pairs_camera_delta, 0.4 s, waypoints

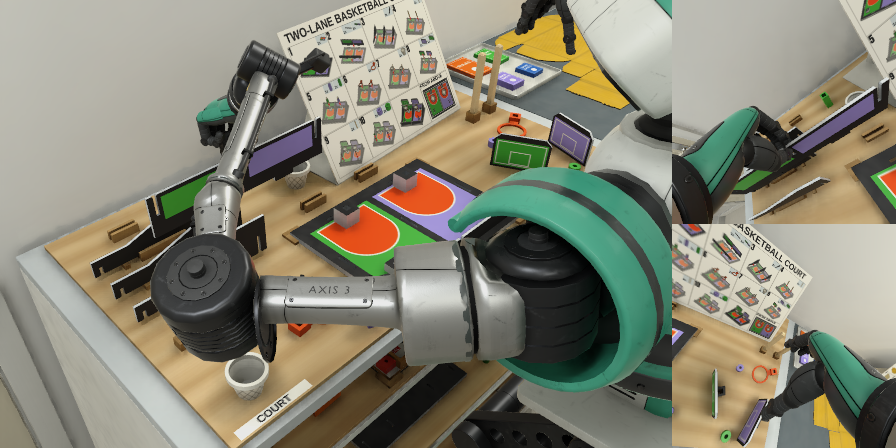R 389 -346 1169, 0 79 62, -56 -51 65, 96, tips 15 -12 123, 21 106 124, 4 106 125, -13 107 122, -28 104 102. L -149 -105 981, -3 75 66, 67 50 -55, 0, tips 15 -41 124, 21 -54 125, 4 -54 125, -10 -40 66, -22 -40 59. Base. Camera 707, 0 -78 -62

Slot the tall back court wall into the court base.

R: position x=+0 y=+0 z=+0 | L: position x=+140 y=-43 z=+62 rotation rx=+0.3 ry=+0.3 rz=+0.1 thumb thumb_x=+0 thumb_y=+0 thumb_z=+0 index index_x=+0 index_y=+0 index_z=+0 middle middle_x=+0 middle_y=+0 middle_z=+0 ring ring_x=+0 ring_y=+0 ring_z=+0 little little_x=+1 little_y=+0 little_z=+0 | base forward=+0 left=+0 turn_left=+0.0
